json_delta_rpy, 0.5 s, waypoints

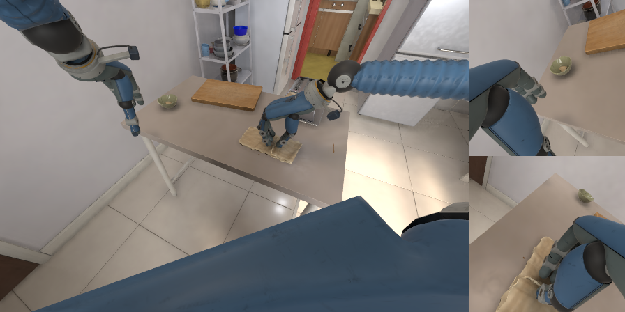R 532 -348 33, 0 0 -100, 68 73 0, 16, tips 26 54 198, 37 96 199, 7 97 199, -22 96 194. L 697 136 167, 0 0 -100, -100 0 0, 154, tips 26 17 196, 37 -167 198, 7 -168 200, -22 -169 194. Camera 93 -29 522, 63 -21 -75, -32 -95 0

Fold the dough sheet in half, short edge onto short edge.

{"right": {"position": {"x": -0.6, "y": -1.8, "z": -6.0}, "rotation": {"roll": -1.7, "pitch": 1.8, "yaw": 0.0}, "grip": 0.12, "thumb": {"thumb_x": 0.6, "thumb_y": -2.5, "thumb_z": -0.3}, "index": {"index_x": 0.0, "index_y": 0.5, "index_z": 0.3}, "middle": {"middle_x": 0.1, "middle_y": 0.5, "middle_z": 0.3}, "ring": {"ring_x": 0.0, "ring_y": 1.1, "ring_z": 0.0}}, "left": {"position": {"x": 0.0, "y": 0.2, "z": -0.3}, "rotation": {"roll": -0.1, "pitch": -0.1, "yaw": 0.0}}}
